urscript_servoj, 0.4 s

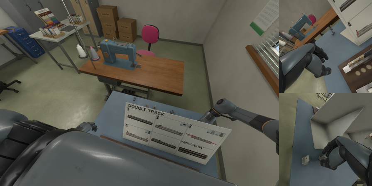R joints 52 55 -100 46 -46 78 23, 450 -361 32, 0 0 -100, -78 63 0, 19, tips 17 28 123, 25 65 125, 6 64 125, -13 41 67. L joints 1 115 -97 133 -73 -44 153, 165 344 128, 0 0 -100, -100 1 0, 29, tips 17 -24 124, 26 -70 125, 6 -70 125, -13 -40 67. Torso joints 740. Base. Camera 120 21 745, 56 17 -81, 29 -96 0
servoj([0.9045, 0.9574, -1.7424, 0.7978, -0.8046, 1.3573, 0.3968]) # right
rq_move(204) # right
set_thumb([0.017, 0.028, 0.123]) # right
set_index([0.025, 0.065, 0.125]) # right
set_middle([0.006, 0.064, 0.125]) # right
set_ring([-0.013, 0.041, 0.067]) # right
servoj([0.0129, 2.0042, -1.6856, 2.3275, -1.2770, -0.7726, 2.6678]) # left
rq_move(178) # left
set_thumb([0.017, -0.024, 0.124]) # left
set_index([0.026, -0.070, 0.125]) # left
set_middle([0.006, -0.070, 0.125]) # left
set_ring([-0.013, -0.040, 0.067]) # left
set_torso([0.740])
set_base([0.000, 0.000, 0.0000])

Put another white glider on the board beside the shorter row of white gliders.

rq_move(242) # right
set_thumb([0.017, 0.034, 0.123]) # right
set_index([0.024, 0.055, 0.124]) # right
set_middle([0.006, 0.054, 0.124]) # right
rq_move(177) # left
set_ring([-0.013, -0.040, 0.066]) # left
set_base([0.000, 0.000, -0.0001])
